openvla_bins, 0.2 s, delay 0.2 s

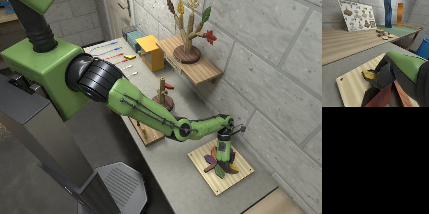R 334 282 998, 40 74 55, -47 67 -57, 9, tips 15 29 124, 16 62 126, 7 45 63, -10 43 55. Base. Camera 986, 0 -64 -77

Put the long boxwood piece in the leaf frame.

128 128 128 128 128 128 0 128 128 128 128 128 128 128 128 128 128 128 128 128 128 128
